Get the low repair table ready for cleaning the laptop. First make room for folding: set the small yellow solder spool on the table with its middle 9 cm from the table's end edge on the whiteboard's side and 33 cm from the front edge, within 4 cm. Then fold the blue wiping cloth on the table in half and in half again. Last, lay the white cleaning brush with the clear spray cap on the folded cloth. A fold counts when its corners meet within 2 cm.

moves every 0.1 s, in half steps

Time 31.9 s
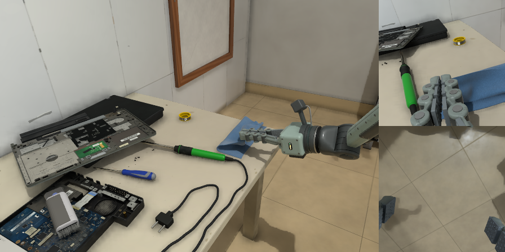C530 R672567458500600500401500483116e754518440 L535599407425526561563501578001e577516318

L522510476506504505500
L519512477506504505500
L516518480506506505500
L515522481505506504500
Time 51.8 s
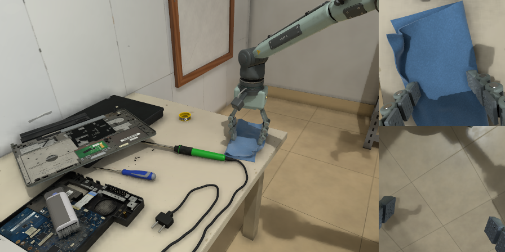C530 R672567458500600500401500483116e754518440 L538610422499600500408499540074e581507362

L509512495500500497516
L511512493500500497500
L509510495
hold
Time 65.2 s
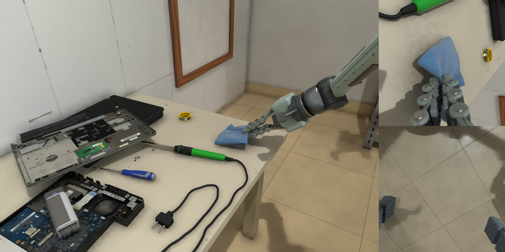C530 R672567458500600500401500483116e755518441 L540604418436563544449423537003e579502333

L523528485508500512500
L520526485508500509500
L517524488507500508517
hold
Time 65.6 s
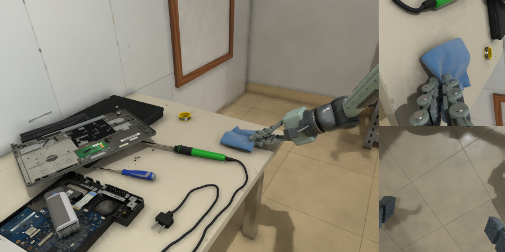C530 R672567458500600500401500483116e755518441 L544609415433557547454418533004e576511330

L503502497
hold
hold
hold
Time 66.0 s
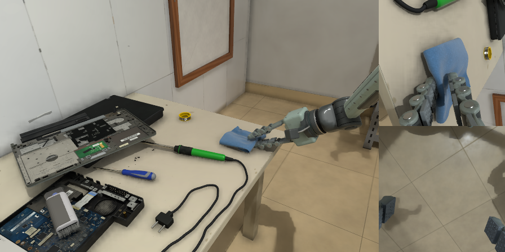C530 R672567458500600500401500483116e754518441 L544608415432556547454417533019e576511329

hold
L510494490
L521486484
L525476485
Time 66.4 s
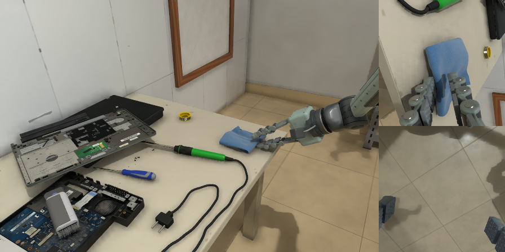C530 R672567458500600500401500483116e754518441 L547606413432556547454417533020e577508329

L521472486
L516460490
L511452493
L504446498494504501500
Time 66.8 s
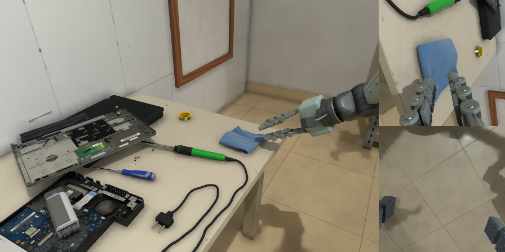C530 R672567458500600500401500483116e754518440 L550597411433557547454418534020e580498329

L499448502489510501540
L491456508477518502540e542422524
L484468510466526504540e550418546
L479476514461532504540e557420567
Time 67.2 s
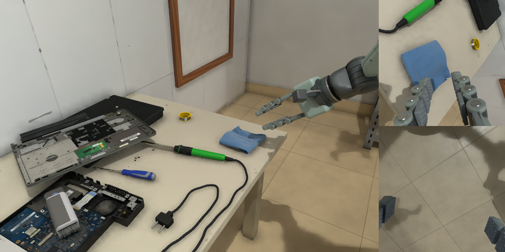C530 R672567458500600500401500483116e754518440 L548588413439564546463426556035e589482334

L476482517456536503540e560430579
L475484518453538503540e560442587
L476484517453536503540e563456594
L483486515463528504540e551472577
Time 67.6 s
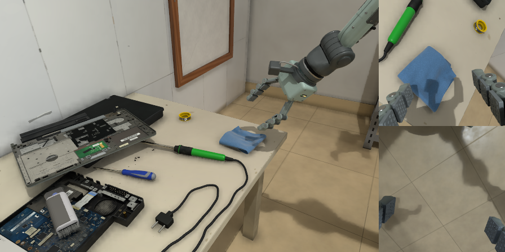C530 R672567458500600500401500483116e754518441 L542585416448577536484449585091e603469353

L490490512476520504532e527490540
L489494507482516503500e507498513
L489494507483514502500e499502504
L489492507480514502500e494504498
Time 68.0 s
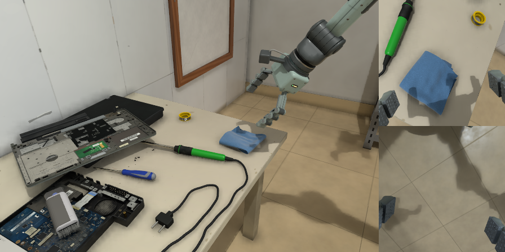C530 R672567458500600500401500483116e754518440 L540584418450581532494460592116e606467359

L487492507477518502500e475514474
L485492509473522501500e452528448
L485492509470524502500e446540446
L483488512466528504500e449546461
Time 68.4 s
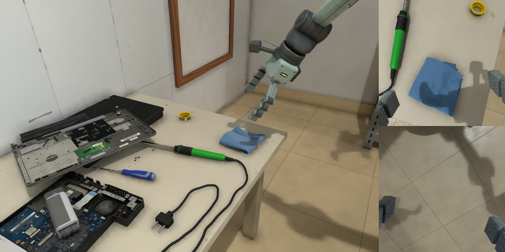C530 R672567458500600500401500483116e755518441 L537581420454586521512482598116e598473350

L479486514458534504500
L484490510468526502500
L493496505486512501500
hold
